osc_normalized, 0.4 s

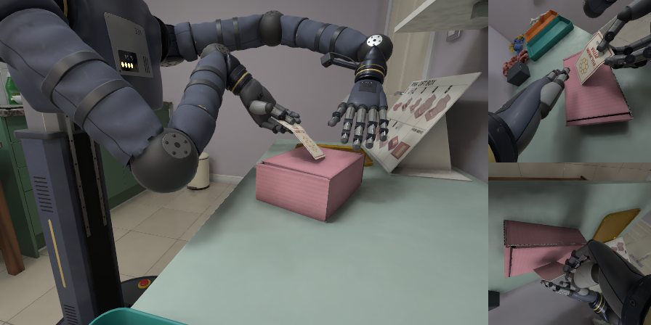R 467 46 947, 88 -40 -26, 10 68 -73, 2, tips 12 40 123, 22 47 121, 4 67 125, -13 65 121, -28 68 109. L 599 82 910, -9 9 -99, 14 99 7, 29, tips 55 -104 74, 27 -143 96, 4 -153 103, -17 -144 97, -40 -123 85. Base. Camera 496 -507 1011, -22 94 -27, 97 24 1

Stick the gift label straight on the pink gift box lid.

[0.102, -0.047, -0.002, -0.011, -0.010, -0.008, 1.00, 0.007, 0.027, -0.002, 0.000, -0.003, 0.013, 0.000, 0.000, 0.000, 0.000, 0.000, 0.000, 0.000, 0.000, 0.000, 0.033, 0.005, 0.046, -0.053, 0.003, 0.146, 0.38, 0.000, 0.000, 0.000, 0.000, 0.000, 0.000, 0.000, 0.000, 0.000, 0.000, 0.000, 0.000, 0.000, 0.000, 0.000, 0.000, 0.000, 0.000]
